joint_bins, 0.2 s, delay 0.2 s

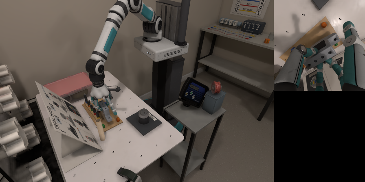R joints -32 49 83 0 47 27, 588 331 108, 0 0 -100, 100 8 0, 27, tips 0 -21 146, 93 -30 144, 12 19 146, -12 19 146, -90 -29 145. Torso joints 715. Base. Camera 730 1063 743, -35 -72 -60, -89 46 -3

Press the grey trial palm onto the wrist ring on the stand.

119 102 161 128 95 134 21 128 128 128 125 129 129 129 128 127 128 128 127 128 128 128 128 128 128 128
